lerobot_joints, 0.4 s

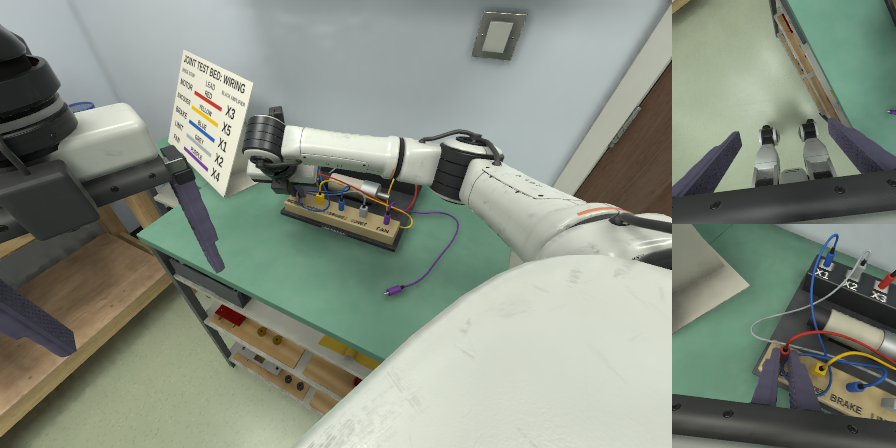R joints 68 40 -70 88 -142 95 -91, 613 -341 69, 40 -43 -81, -74 -68 -1, 13. L joints 112 12 -85 95 -68 97 -94, 372 -10 245, 0 0 -100, 0 -100 0, 128. Torso joints 357. Base. Head -40 44. Camera 131 -52 490, 55 -47 -69, -65 -76 0
{"right_j1.pos": 68.3, "right_j2.pos": 40.2, "right_j3.pos": -69.6, "right_j4.pos": 88.3, "right_j5.pos": -142.5, "right_j6.pos": 95.1, "right_j7.pos": -91.5, "right_grip.pos": 10, "left_j1.pos": 111.9, "left_j2.pos": 11.7, "left_j3.pos": -84.7, "left_j4.pos": 95.5, "left_j5.pos": -67.5, "left_j6.pos": 97.2, "left_j7.pos": -93.8, "left_grip.pos": 100, "t1.pos": 356.8, "forward.pos": 0.0, "left.pos": 0.0, "turn_left.pos": 0.0, "pan.pos": -40.2, "tilt.pos": 43.9}

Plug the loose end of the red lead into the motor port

{"right_j1.pos": 67.0, "right_j2.pos": 39.8, "right_j3.pos": -70.1, "right_j4.pos": 86.6, "right_j5.pos": -142.5, "right_j6.pos": 93.1, "right_j7.pos": -91.4, "right_grip.pos": 0, "left_j1.pos": 111.8, "left_j2.pos": 11.4, "left_j3.pos": -84.8, "left_j4.pos": 94.8, "left_j5.pos": -67.6, "left_j6.pos": 97.3, "left_j7.pos": -94.2, "left_grip.pos": 100, "t1.pos": 356.2, "forward.pos": 0.0, "left.pos": 0.0, "turn_left.pos": 0.0, "pan.pos": -40.2, "tilt.pos": 43.9}
